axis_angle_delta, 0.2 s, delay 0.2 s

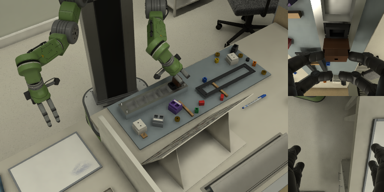R 407 -428 92, 0 0 -100, 97 25 0, 126, tips 18 -74 147, 18 74 147, -18 74 147, -18 -74 147. L 437 173 86, -8 50 -86, -99 -16 0, 37, tips 19 27 132, 18 -27 132, -18 -13 128, -18 13 128. Base. Camera 1370 -361 1129, -63 24 -74, 37 93 -2

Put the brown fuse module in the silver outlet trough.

right position: 0.0 0.0 0.0; index: 0.0 0.0 0.0; middle: 0.0 0.0 0.0; ring: 0.0 0.0 0.0
left position: 0.0 0.0 -0.5; rotation: 0.85 0.14 0.51 1.8; gripper: 2.3; thumb: 0.0 -1.0 -0.6; index: -0.1 1.6 -0.7; middle: 0.0 0.4 -0.2; ring: 0.0 -0.4 -0.2
base: 0.0 0.0 0.0
